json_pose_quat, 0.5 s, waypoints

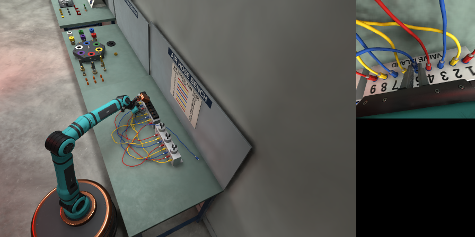R 803 234 60, 60 -12 -79, 20 98 0, 12. Base. Camera 204 -811 1450, 45 45 -77, 78 -62 9
{"arm": {"position": [0.803, 0.234, 0.060], "rotation": [0.320, 0.097, 0.942, -0.033], "gripper": 0.012}, "base": [0.000, 0.000, 0.000]}

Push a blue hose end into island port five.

{"arm": {"position": [0.817, 0.232, 0.061], "rotation": [0.322, 0.097, 0.941, -0.033], "gripper": 0.000}}
